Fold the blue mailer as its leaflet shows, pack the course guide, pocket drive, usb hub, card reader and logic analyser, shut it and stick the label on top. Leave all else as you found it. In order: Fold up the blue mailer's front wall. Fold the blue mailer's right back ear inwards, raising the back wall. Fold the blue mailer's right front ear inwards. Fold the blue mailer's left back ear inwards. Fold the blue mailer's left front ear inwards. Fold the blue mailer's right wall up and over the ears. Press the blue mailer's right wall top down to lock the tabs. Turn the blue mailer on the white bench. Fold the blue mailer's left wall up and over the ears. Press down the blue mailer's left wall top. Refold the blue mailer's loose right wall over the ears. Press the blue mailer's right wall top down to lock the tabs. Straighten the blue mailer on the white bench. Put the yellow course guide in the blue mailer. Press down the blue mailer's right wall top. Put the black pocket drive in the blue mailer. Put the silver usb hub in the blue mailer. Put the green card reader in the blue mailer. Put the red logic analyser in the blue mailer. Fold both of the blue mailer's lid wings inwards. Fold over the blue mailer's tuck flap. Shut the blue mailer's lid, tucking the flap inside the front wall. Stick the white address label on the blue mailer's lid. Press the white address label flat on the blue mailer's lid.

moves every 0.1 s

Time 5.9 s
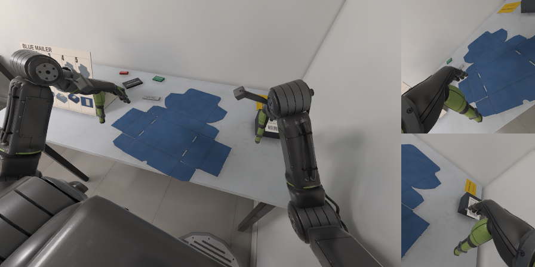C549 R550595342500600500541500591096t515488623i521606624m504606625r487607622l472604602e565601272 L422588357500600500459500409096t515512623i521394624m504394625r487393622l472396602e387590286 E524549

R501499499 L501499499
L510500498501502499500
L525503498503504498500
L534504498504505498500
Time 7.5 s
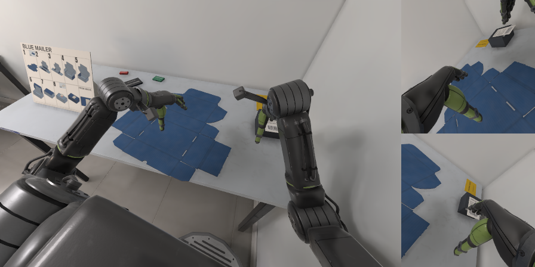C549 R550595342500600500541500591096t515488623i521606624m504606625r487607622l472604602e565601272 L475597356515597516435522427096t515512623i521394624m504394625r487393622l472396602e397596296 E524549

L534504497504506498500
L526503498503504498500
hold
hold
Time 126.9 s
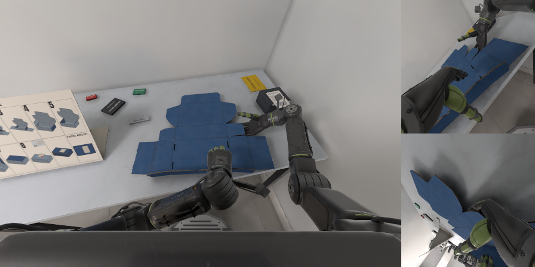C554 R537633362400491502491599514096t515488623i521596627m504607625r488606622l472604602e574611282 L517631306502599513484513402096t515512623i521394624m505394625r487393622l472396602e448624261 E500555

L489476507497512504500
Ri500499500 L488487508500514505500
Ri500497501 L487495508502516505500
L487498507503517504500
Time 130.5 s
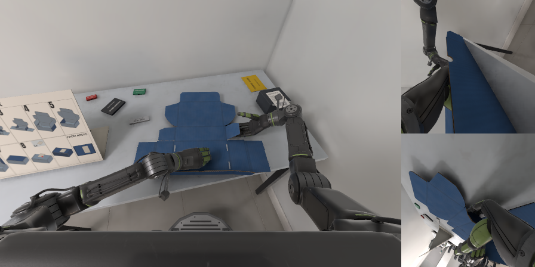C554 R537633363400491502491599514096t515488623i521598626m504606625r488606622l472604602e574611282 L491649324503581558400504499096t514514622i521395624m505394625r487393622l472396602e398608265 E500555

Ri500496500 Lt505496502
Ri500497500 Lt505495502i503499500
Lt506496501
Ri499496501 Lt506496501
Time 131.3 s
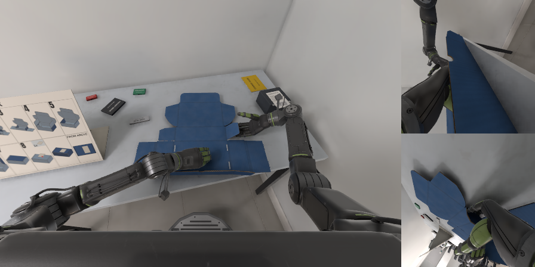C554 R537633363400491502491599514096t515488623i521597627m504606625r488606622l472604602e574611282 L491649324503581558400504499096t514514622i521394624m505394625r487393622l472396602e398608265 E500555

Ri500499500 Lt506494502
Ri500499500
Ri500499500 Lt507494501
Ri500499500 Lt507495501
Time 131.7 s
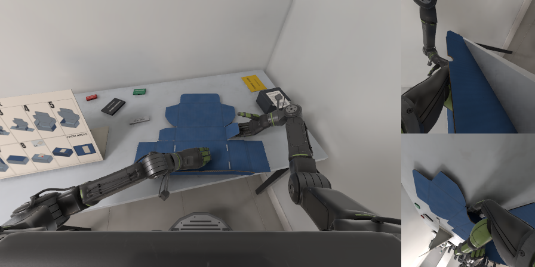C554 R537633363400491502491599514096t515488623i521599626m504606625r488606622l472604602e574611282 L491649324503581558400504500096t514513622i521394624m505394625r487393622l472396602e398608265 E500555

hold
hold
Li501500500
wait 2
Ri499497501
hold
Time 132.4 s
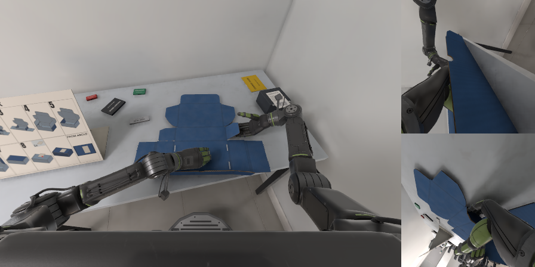C554 R537633363400491502491599514096t515488623i521600626m504606625r488606622l472604602e574611282 L491649324502581558400503500096t515512622i521394624m505394625r487393622l472396602e398608265 E500555

Ri499496501 Lt507496501
Li501501500
hold
Ri499497500
Lt508496501
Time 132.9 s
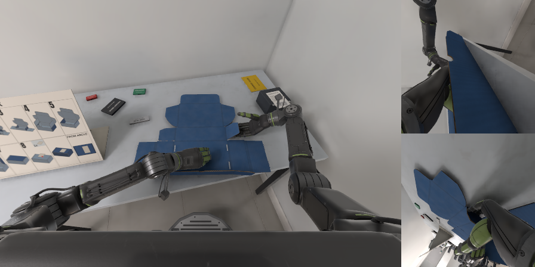C554 R537633363400491502491599514096t515488623i521599626m504606625r488606622l472604602e574611282 L491649324502581558400503500096t515513622i521395624m505394625r487393622l472396602e398608265 E500555

Ri500498500
Ri500496501
Ri500497501
Ri500496501 Li501499499
Ri500495501
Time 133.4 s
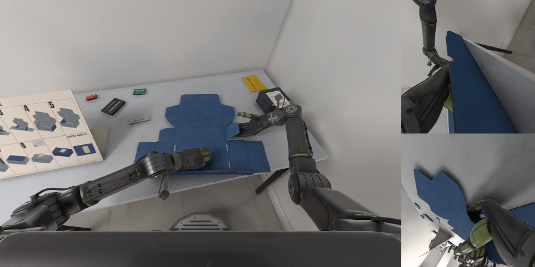C554 R537633362400491502491599514096t515488623i521599626m504606625r488606622l472604602e574611282 L491649324503581558400503500096t515513622i521395624m505394625r487393622l472396602e398608265 E500555

Lt507496500
Ri500495501 Li501498499
R499498498504497499500i500495501
R500497497508494499500i500494501 Lt503496501i501497498
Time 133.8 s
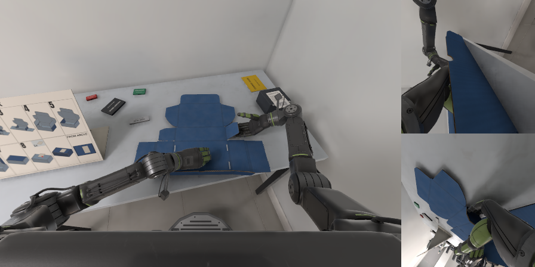C554 R537633362400492499492598517096t515488623i521598626m504606625r488606622l472604602e574611282 L491649324503581558400503500096t514512622i521395624m505394625r487393622l472396602e398608265 E500555

R500495496510493499500 Lt504496501
R500495496510493499500i500496501 Lt501496501i501496498
R500496495511493499500 Li502496498
R500496495511493499500 Lt504496501i502496498
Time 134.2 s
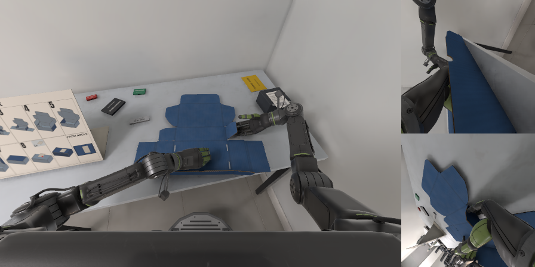C554 R538632360401495488491594532096t515488623i521596626m504606625r488606622l472604602e575610282 L491649324502581558400503499096t512511622i520394624m505394625r487393622l472396602e398608265 E500555

R500495494511493500500i500496501 Lt507497501i502496498
R500493493511494501500 Li502495498
R501492492512495501500i499497500
R501492492512495501500i499499500
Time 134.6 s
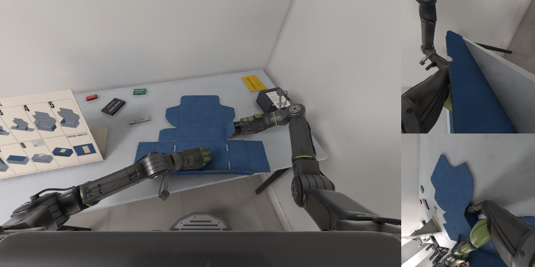C554 R538629357402497478487588546096t515488623i520594627m504606625r488606622l472604602e576611280 L491649324502581558400503499096t513511622i521393624m505394625r487393622l472396602e398608265 E500555

R501494494508497501500 Li502495498
Ri500499501
Ri501499500 Li502496498
Ri501500500 Li502497498
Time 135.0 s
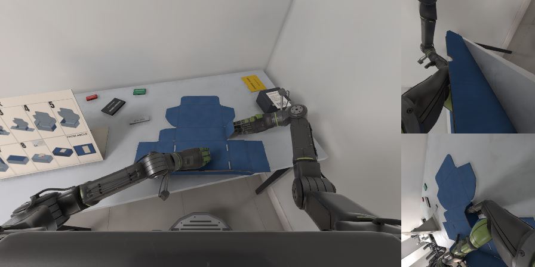C554 R539629356403498477486585550096t515488623i520595627m504606625r488606622l472604602e577612279 L491649324502581558400503499096t513511622i521392623m505394625r487393622l472396602e398608265 E500555

Ri501502499 Li502498499
Li502497498
Ri501502499
Ri500501500 Li501497498
Ri500499501
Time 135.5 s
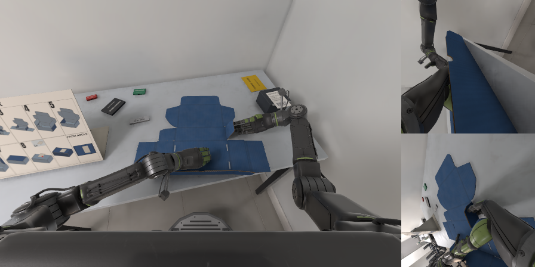C554 R538629356403497477486585550096t515488623i521598626m504606625r488606622l472604602e577612279 L491649324502581558400503500096t513511622i522392623m505394625r487393622l472396602e398608265 E500555

Li501497498
Ri501500500
Ri501502499
Ri500503499
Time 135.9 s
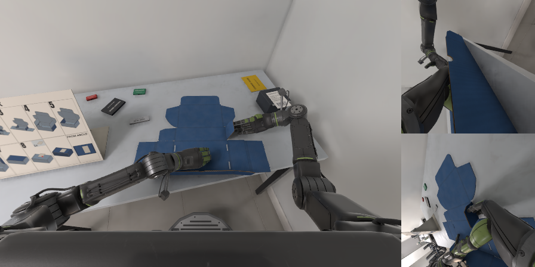C554 R538629356403497477486585550096t515488623i521598626m504606625r488606622l472604602e577612279 L491649324502581558400503500096t513511622i521392623m505394625r487393622l472396602e398608265 E500555

Ri500503499
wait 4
Ri500499500
hold
Ri500498500
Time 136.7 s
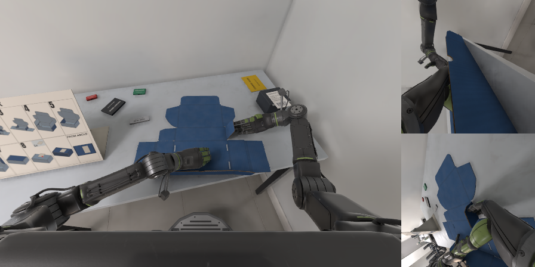C554 R538629356403497477486585550096t515488623i521599625m504606625r488606622l472604602e577612279 L491649324502581558400503500096t513511622i521392623m505394625r487393622l472396602e398608265 E500555

Ri500497501
Ri500496501 Li501497498
Ri500496501
hold
Ri500499500
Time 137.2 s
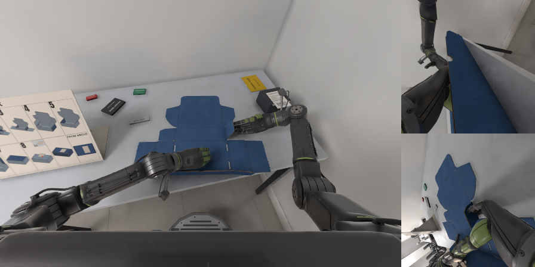C554 R538629356403497477486585550096t515488623i521597626m504606625r488606622l472604602e577612279 L491649324502581558400503500096t513511622i521392623m505394625r487393622l472396602e398608265 E500555

hold
hold
Ri500498501
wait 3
Ri500499500
hold
Ri500501500
hold
hold
Ri500501499
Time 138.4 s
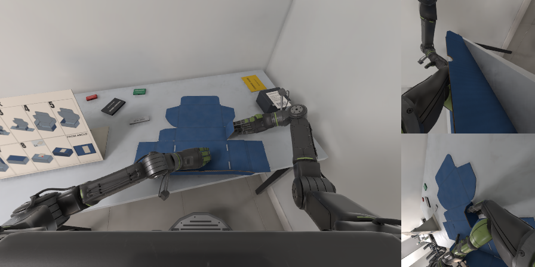C554 R538629356403497477486585550096t515488623i521597627m504606625r488606622l472604602e577612279 L491649324502581558400503500096t513511622i521392623m505394625r487393622l472396602e398608265 E500555

Ri500502499
hold
R500500500499501497500t500516502i500490500m500488500r500489500l500491505
R501500501497504490500i501491500r500488500
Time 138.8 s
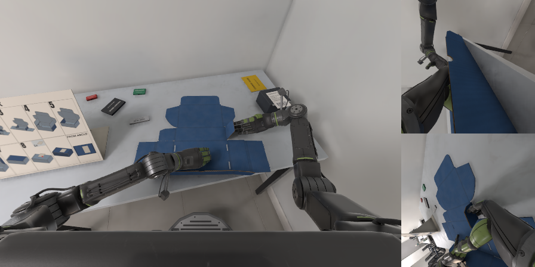C554 R539629356402501478489586549084t515497624i520592626m504599625r488600622l472600605e577612279 L491649324502581558400503500096t513511622i521392623m505394625r487393622l472396602e398608265 E500555

R502501501496506486500t500508501i501498500m500488500r500489500
R502501501495507484500t500504500i500499499m500495500r500496500l500494503
R502501501495508484500m500495500r500496500
R502501501495508484500t500507500i500498500m500499500r500495500l500495502
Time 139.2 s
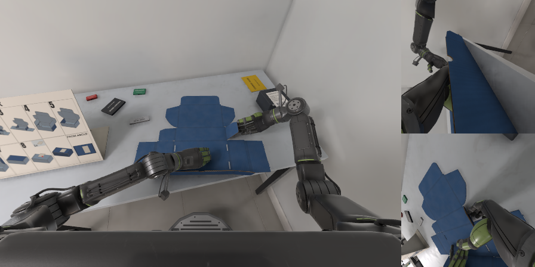C554 R540631358403523488515589542072t515504625i521590625m504591625r488592622l472592608e579612277 L491649324502581558400503500096t513511622i521392623m505394625r487393622l472396602e398608265 E500555

R501501501495507485500t500509500i500497500m500498500r500497500l500499500 Li500497498
R501501502495507484500t500509500i500495500m500498500
R500502502494507484500t500496500i501500500m500499500l500501500 Li501497498
R497503501494507484500i500502500l501499501
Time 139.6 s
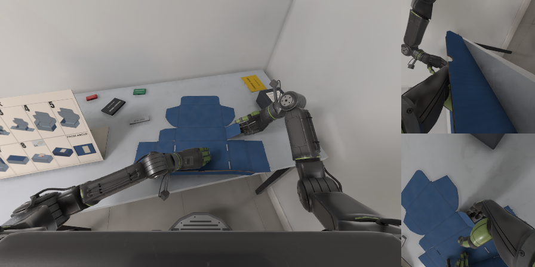C554 R540633359410544495540586532065t515508625i521588625m504589625r488589622l472592608e580611279 L491649324502581558400503500096t513511622i521392623m505394625r487393622l472396602e398608265 E500555

R494504501495507484500l500499500
R492505501495507484500 Li501497498
R492504501495507484500 Li501497498
R493505500495506484500
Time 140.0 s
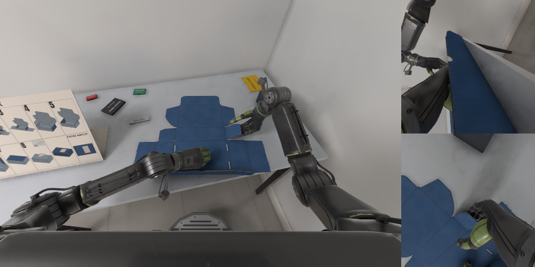C554 R538636359423564500562575520070t515504625i521589625m504589625r488589622l473587610e577609283 L491649324502581558400503500096t513511622i521392623m505394625r487393622l472396602e398608265 E500555

R494505501495507484500l499504499
R493505502494507485500
R492505503494507485500
R493506502495507484500
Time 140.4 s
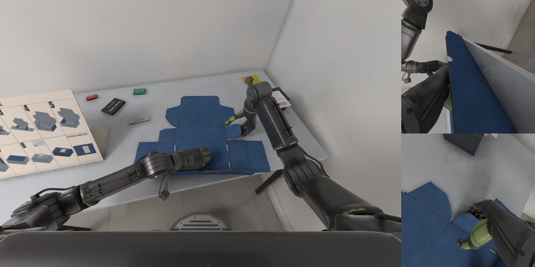C554 R536639361440580501580560507070t515504625i521589625m504589625r488589622l472591609e571607289 L491649324502581558400503500096t513511622i521392623m505394625r487393622l472396602e398608265 E500555

R494504501496505487500
R497501500
R500500500500501498500 Li502497498
hold
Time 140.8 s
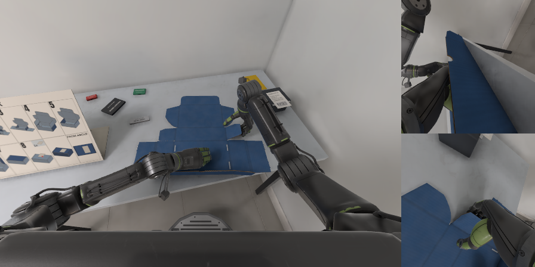C554 R535640361447585501585553503070t515504625i521589625m504589625r488589622l472591608e568605291 L491649324502581558400503500096t513511622i521392623m505394625r487393622l472396602e398608265 E500555

hold
hold
R500499499
hold
hold
Li501497498
hold
hold
hold
hold
hold
hold
hold
hold
hold
hold
hold
hold
hold
hold
hold
Li500496498
hold
hold
hold
Li501497498
hold
hold
hold
hold
hold
Li502497498
hold
hold
hold
hold
hold
hold
hold
hold
Li501497498
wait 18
Li500497498
hold
hold
Li501497498
hold
hold
hold
hold
hold
hold
hold
Li502497498
hold
hold
hold
hold
hold
hold
hold
hold
R502500500499500503500t500506500i500493500m500493500r500494500l500493501
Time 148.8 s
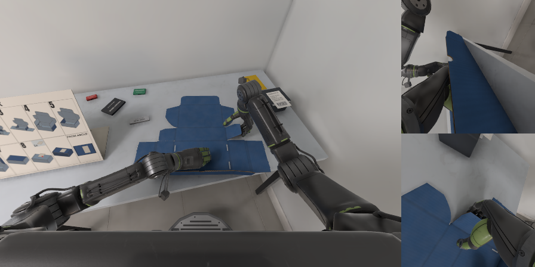C554 R535640361447585501585553503070t515504625i521589625m504589625r488589622l472591609e568605291 L491649324502581558400503500096t513511622i521392623m505394625r487393622l472396602e398608265 E500555

R503501502499500506500t500510500i500488500m500488500r500489500l500488501 Li501497498
R504502502499500507500t500510500i500488500m500488500r500489500l500488500
R504502502499500507500t500510500i500488500m500488500r500488500l500490499
Rt500509500i500488500m500488500r500488500l500489500
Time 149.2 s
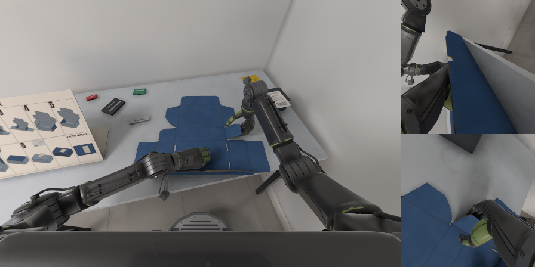C554 R536641362439579500579561502041t515517625i521573625m504573626r488574622l472575609e569605291 L491649324502581558400503500096t513511622i521392623m505394625r487393622l472396602e398608265 E500555

Rt500509500i500488500m500488500r500487500l500488500
Rt500510500i500494500m500494500r500494500l500495500
Rt500511500i500494500m500494500r500494500l500495500
Rt501509498i500494499m500496499
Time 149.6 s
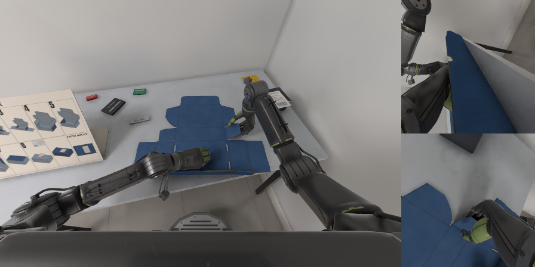C554 R536641362439579500579561502019t515529625i521563626m504563626r488564622l472566609e569605291 L491649324502581558400503500096t513511622i521392623m505394625r487393622l472396602e398608265 E500555

Rt502519493i500487496m500493497
R500499500499500500500t503525489i499485494m500493497r500495499l500495500
R501500500t501515493i500491496m500496498
Rt500507498i500492498m500496500r500493500l500493500
